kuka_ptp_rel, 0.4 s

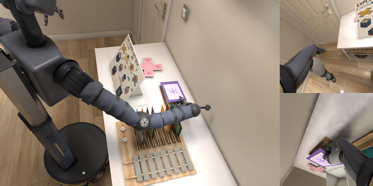R joints 30 49 -12 47 93 -76 96, 591 -486 57, 63 77 -15, -11 -10 -99, 0, tips 14 41 124, 23 53 126, 4 54 125, -10 43 56, -22 41 51. L joints 61 124 -40 142 102 -59 30, 317 374 343, 0 0 -100, -100 0 0, 96, tips 15 12 123, 21 -106 124, 4 -106 125, -13 -107 122, -28 -104 102. Torso joints 719. Base. Camera -168 -729 1002, 50 38 -78, 66 -75 6

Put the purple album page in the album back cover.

R: PTP_REL {A1 0.73, A2 0.29, A3 -1.91, A4 1.45, A5 -2.51, A6 0.25, A7 2.88}
